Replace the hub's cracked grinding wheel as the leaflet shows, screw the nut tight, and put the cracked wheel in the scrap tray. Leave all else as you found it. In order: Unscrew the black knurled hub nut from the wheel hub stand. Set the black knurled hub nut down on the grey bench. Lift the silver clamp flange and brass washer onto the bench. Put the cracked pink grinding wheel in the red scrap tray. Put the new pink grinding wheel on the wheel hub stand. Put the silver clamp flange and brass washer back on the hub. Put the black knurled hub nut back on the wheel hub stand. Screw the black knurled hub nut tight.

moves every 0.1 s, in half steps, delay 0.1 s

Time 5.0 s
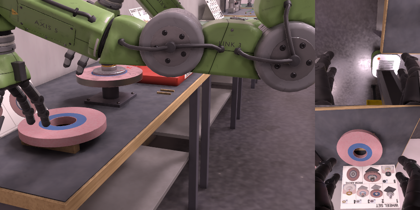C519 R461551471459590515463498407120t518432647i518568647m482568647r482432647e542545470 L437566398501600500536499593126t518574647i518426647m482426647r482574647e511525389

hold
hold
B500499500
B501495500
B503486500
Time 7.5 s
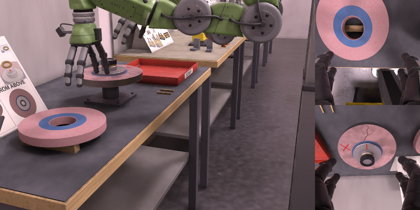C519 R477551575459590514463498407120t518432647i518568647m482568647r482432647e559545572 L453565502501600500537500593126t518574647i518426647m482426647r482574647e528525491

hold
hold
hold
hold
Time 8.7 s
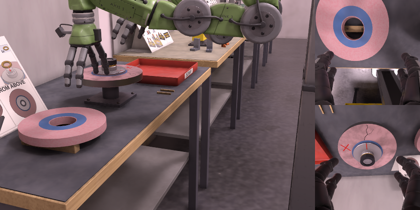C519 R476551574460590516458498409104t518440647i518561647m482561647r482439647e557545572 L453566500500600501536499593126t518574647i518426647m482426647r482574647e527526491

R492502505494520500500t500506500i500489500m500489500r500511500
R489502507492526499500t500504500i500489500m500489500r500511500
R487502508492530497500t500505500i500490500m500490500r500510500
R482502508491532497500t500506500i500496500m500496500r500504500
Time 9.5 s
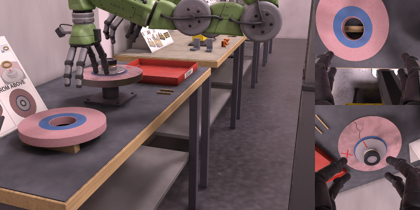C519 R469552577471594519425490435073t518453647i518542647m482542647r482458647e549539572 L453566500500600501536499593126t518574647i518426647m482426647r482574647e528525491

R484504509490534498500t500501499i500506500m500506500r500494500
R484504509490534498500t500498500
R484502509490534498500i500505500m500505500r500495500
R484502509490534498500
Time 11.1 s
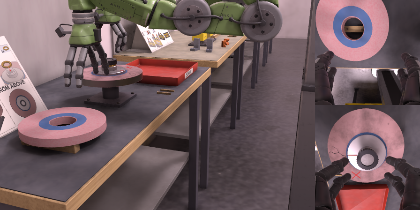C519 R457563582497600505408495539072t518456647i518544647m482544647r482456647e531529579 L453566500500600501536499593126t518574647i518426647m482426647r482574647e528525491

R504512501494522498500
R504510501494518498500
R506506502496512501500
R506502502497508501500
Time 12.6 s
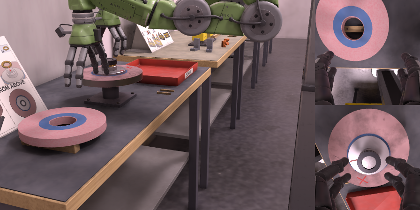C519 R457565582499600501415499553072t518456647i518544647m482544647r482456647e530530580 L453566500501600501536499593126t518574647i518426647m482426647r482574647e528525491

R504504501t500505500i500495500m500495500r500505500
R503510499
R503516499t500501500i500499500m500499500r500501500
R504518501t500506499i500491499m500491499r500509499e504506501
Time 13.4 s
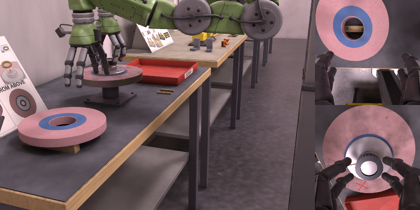C519 R457572582499600501415499553061t518461647i518538647m482538647r482462647e531533580 L453566500501600501537499593126t518574647i518426647m482426647r482574647e528525491

hold
hold
hold
Rt500506500i500494500m500494500r500506500
Rt500511500i500489500m500489500r500511500
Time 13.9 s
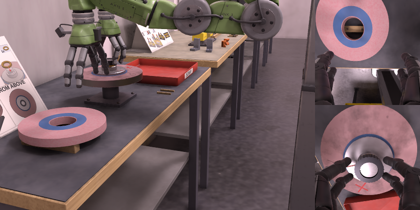C519 R457574582499600501415499553061t518461647i518538647m482538647r482462647e532534580 L453566500501600501536499593126t518574647i518426647m482426647r482574647e528525491

Rt500505499i500493499m500493499r500507499
Rt500513496i500480495m500479495r500520495
R504500499500498500500t500522492i500466487m500465487r500532488
R507498498t500527489i500458481m500458481r500539482
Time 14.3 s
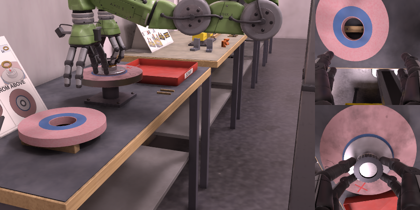C519 R457574582499600501415499553041t519472645i518530646m482530646r482472645e532534580 L453566501501600501537499593126t518574647i518426647m482426647r482574647e528525491

Rt500524491i500462484m500461483r500537484
Rt500521492i500464485m500463485r500534486
Rt499519494i500466487m500465487r500531488
Rt499518494i500467488m500467487r500530488
Rt499517494i500468488m500468488r500529489
Ri500469489m500468489
Rt500517495m500469489r500528490
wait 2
R504496499t499523491i500461483m500461483r500536484
Rt499524490i500459481m500459481r500538482
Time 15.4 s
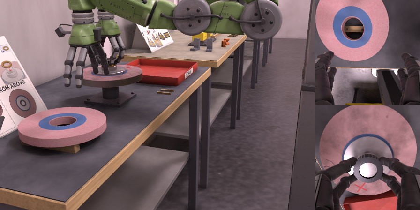C519 R457574582499600501415498553040t519473645i518530646m482530646r482473645e532534580 L453566501501600501536499593126t518574647i518426647m482426647r482574647e528525491

R504496501500490500500t499525490m500458481
R504496501500478500500
R504496499499474502500
R504496499499474502500
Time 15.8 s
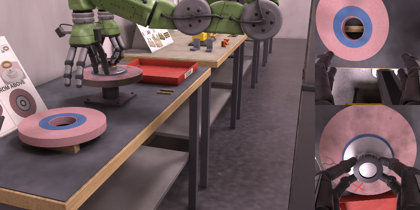C519 R457574582499600501409498542040t519474645i518529645m482530646r482473645e532533580 L453566500501600501536499593126t518574647i518426647m482426647r482574647e528525491

R504496499500472500500
R504496499500472500500
R504496499500474500500
R504496499500474500500
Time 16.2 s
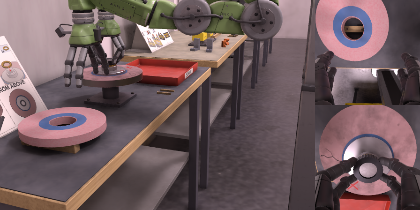C519 R457574582499600501403498525040t519474645i518529645m482530646r482473645e532533580 L453566501501600501537499593126t518574647i518426647m482426647r482574647e528525491

R504496499500472500500
R504496501500474500500
R504496501500474500500
R504496499500476500500
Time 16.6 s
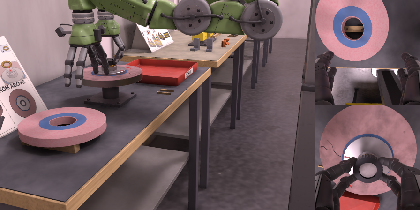C519 R457574582499600500400499505040t519473645i518529645m482530646r482473645e532533580 L453566501501600501536499593126t518574647i518426647m482426647r482574647e528525491

R504496499499484502500
hold
hold
R503496499500498500500
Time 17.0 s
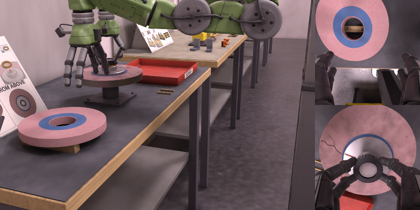C519 R457574582498600500400498496040t519473645i518529645m482530646r482473645e532533580 L453566501501600501536499593126t518574647i518426647m482426647r482574647e528525491

R504496499500490500500
R504494499500482500500i501460482m501459481r501539482
R504494499500470500500
R504494499500458500500
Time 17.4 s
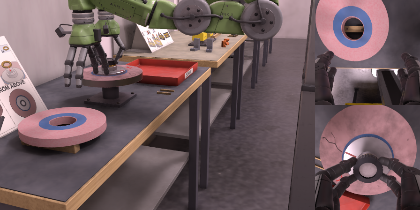C519 R457574582499600500401499486040t519473645i518529645m482530646r482473645e532532580 L453566501501600501536499593126t518574647i518426647m482426647r482574647e528525491

R504494499500446500500
R504492499500436500500
R503494499500424500500
R503494499500416500500
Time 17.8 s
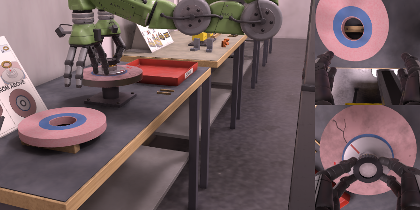C519 R457574582499600499421499439040t519473645i518529645m482529646r482473645e532531580 L453566501501600501536499593126t518574647i518426647m482426647r482574647e528525491

R504494499500412500500
R504494499500410500500
R505494498500410500500
R505494498500410500500i501460481m501459481r501539481
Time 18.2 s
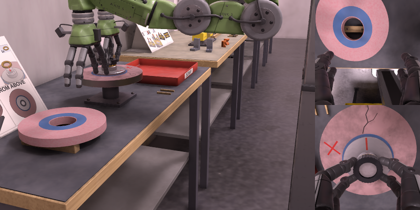C519 R458574582500600499467499405039t519473645i518529645m482530646r482473645e533530580 L453566501501600501536499593126t518574647i518426647m482426647r482574647e528525491

R505494498498410499500i501460482m501459481r501539481
R505494498500412500500i501460482m501459481r501539481
R505494498500412500500i501460482m501459481r501539481
R505494498500410500500i501460482m501459481r501539481
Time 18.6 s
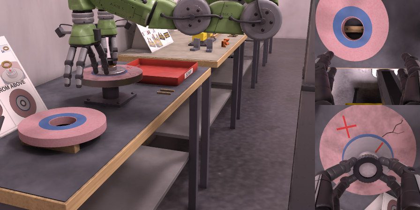C519 R458574583501600499541499409039t519473645i518529646m482529646r482472645e533527580 L453566501501600501536499593126t518574647i518426647m482426647r482574647e528525491

R505494498500410500500i501460482m501459481r501540481
R505494498500410500500i501460482m501459481r501540481
R505494498500410500500i501461482m501460481r501540481
R507496498500410500500i501460482m501460481r501540481
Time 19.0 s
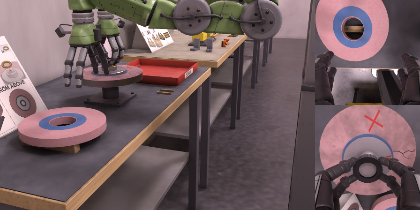C519 R458574583501600500589499454039t519473645i518529646m482529646r482472645e534525580 L453566501501600501536499593126t518574647i518426647m482426647r482574647e528525491

R507496498500410500500i502460482m502460481r501540481
R507494498500410500500i502461482m502460481r502540481
R507494498500412500500i502461482m502460482r502540481
R507496498500412500500i502461482m502460482r502540481
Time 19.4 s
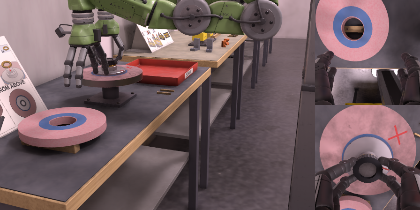C519 R458574583501600500598499519040t519473645i518529646m482529646r482472645e534522580 L453566501501600501536499593126t518574647i518426647m482426647r482574647e528525491

R507496498500410500500i502460482m502460482r502540481
R507494498500410500500i502460482m502460482r502540481
R507494498500410500500i502460482m502460482r502540481
R506496500500412500500i502460482m502460482r502540481
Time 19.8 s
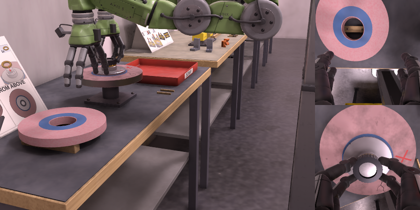C519 R457574584501600501571499571040t519473645i518529646m482529646r482472645e535520580 L453566501501600501536499593126t518574647i518426647m482426647r482574647e528525491

R506496500500420500500i502460481m502460481r502540481
R506494500500430500500i502460482m502460482r502540481
R506494500500442500500i502460482m502460482r502540481
R506496500500452500500i502460481m502460481r502539481
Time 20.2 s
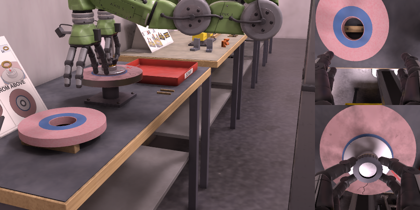C519 R457574583500600501522499598040t519473645i518529646m482529646r482472645e535517580 L453566500501600501536499593126t518574647i518426647m482426647r482574647e528525491

R506496500500464500500i502460482m502460481r502540481
R506494500500476500500i502460482m502460481r502540481
R506494500500486500500i502460481m502460481r502539481
Ri502460481m502460481r502539481
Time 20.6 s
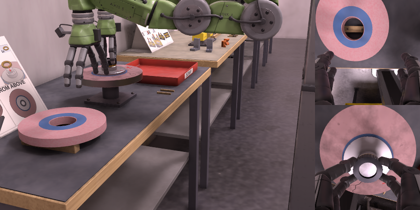C519 R457574583500600501498499600040t519473645i518529646m482529646r482472645e535516580 L453566500501600501536499593126t518574647i518426647m482426647r482574647e528525491

Ri502460482m502460481r502540481
Ri502460482m502460481r502540481
R506498500500500500500i502460481m502460481r502540481
Ri502460481m502459481r502539481
Ri502460482m502459481r502539481
Ri502460482m502460482r502539481
Rt499522492i502465485m502465485r502535485
Rt499509498i501484496m501484496r501516496
Rt500499500i500500501m500500501r500500501
Rt500499500i500501500m500501500r500499500
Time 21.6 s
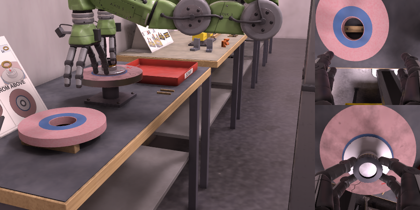C519 R457573583500600501496499600041t519472645i518530646m482530646r482472646e535516580 L453566500501600501536499593126t518574647i518426647m482426647r482574647e528525491

Rt500499500i500501500m500501500r500499500
Rt500498499i500501499m500501499r500499499
Rt500496500i500503500m500503500r500496500
R504498501t499493501i500505500m500506500r500493500
Ri500506500m500504500
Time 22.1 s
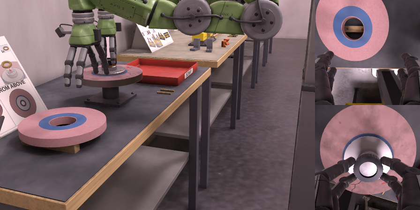C519 R457573583500600501496499600050t519468645i518534646m482534646r482468646e535516580 L453566500501600501536499593126t518574647i518426647m482426647r482574647e528525491

Ri500503500r500496501
Rm500501500
R503498503500510500500
R503498503500522500500t500499500
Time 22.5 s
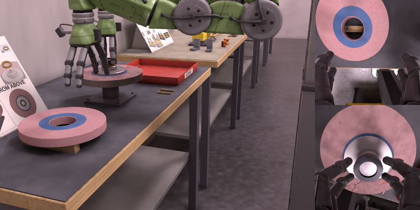C519 R457573583500600501496499600058t518463646i518538646m482537646r482463647e535515580 L453566500501600501536499593126t518574647i518426647m482426647r482574647e528525491

R502496501500534500500
R502498501500546500500
R504498501500560500500
R504498501502572501500
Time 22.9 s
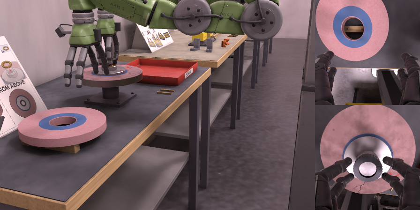C519 R457573583501600501526499596059t518463646i518538646m482537646r482463647e534517581 L453566500501600501536499593126t518574647i518426647m482426647r482574647e528525491

R504500501502584501500
R504498499500596500500
R504498501500602500500
R502498501500604500500
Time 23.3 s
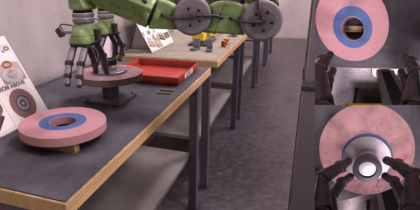C519 R458573583502600501574498567059t518463646i518538646m482537646r482463647e534520580 L453566500501600501536499593126t518574647i518426647m482426647r482574647e528525491

R504500501500604500500
R504498501500606500500
R504498501500604500500
R503498499500604500500
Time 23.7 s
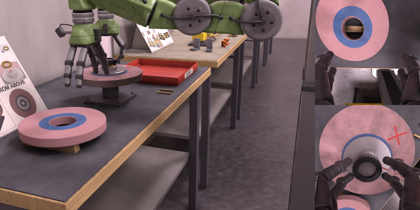C519 R458573583502600500600498495059t518463646i518538646m482537646r482463647e534523581 L453566500501600501536499593126t518574647i518426647m482426647r482574647e528525491

R504498499500604500500
R504498501500604500500
R504498501500604500500
R502498501500604500500
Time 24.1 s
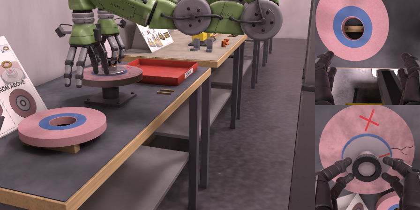C519 R458573583501600499567498426059t518463646i518538646m482537646r482463647e533527581 L453566500501600501536499593126t518574647i518426647m482426647r482574647e528525491

R502498501500604500500
R504498501500604500500
R504498501500604500500
R504498501500606500500
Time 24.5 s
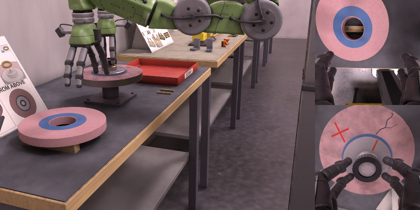C519 R458573582500600498486498401059t518463646i518538646m482537646r482463647e532530581 L453566500501600501536499593126t518574647i518426647m482426647r482574647e528525491

R504498501500604500500
R504498501500604500500
R504498499500604500500
R504498501500604500500
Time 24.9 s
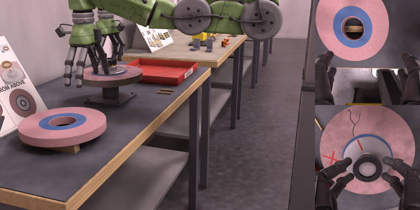C519 R457573582499600499426498433059t518463646i518538646m482537646r482463647e532531581 L453566500501600501536499593126t518574647i518426647m482426647r482574647e528525491

R504498501500594500500
R504500501500584500500
R504498501500570500500
R504498501500558500500
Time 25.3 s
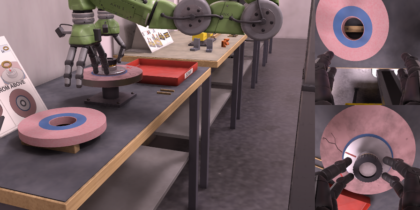C519 R457573582499600500400499498059t518463646i518538646m482537646r482463647e531533581 L453566500501600501536499593126t518574647i518426647m482426647r482574647e528525491

R504496501499544502500
R504498499499532502500
R504498499500518500500
hold
